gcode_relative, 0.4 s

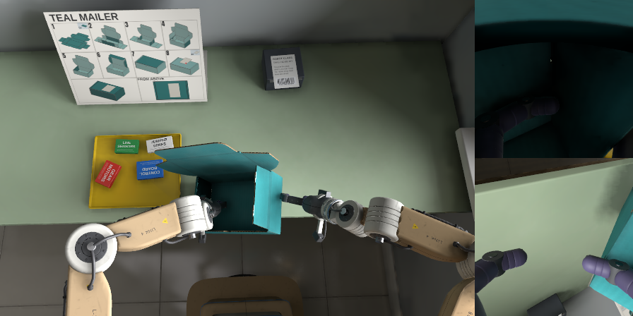R 462 -142 906, 39 43 -81, 5 87 49, 53, tips 0 -35 133, 0 35 126. L 471 99 832, 34 -7 -94, 4 100 -6, 5, tips 0 19 134, 0 -3 125. Base. Camera 264 20 1930, 30 -1 -96, -4 -100 0

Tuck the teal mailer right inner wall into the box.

T1 G91 G1 X2.9 Y-9.7 Z2.7 A0.0 B-1.2 C-0.4 S52.0
T1 M100 (thumb) 0.0 2.1 -1.2
T1 M100 (index) 0.0 -10.9 -0.4
T2 G91 G1 X2.7 Y17.8 Z-2.7 A0.6 B0.2 C0.6 S0.5
T2 M100 (thumb) 0.0 -0.4 -1.5
T2 M100 (index) 0.0 -2.0 3.9
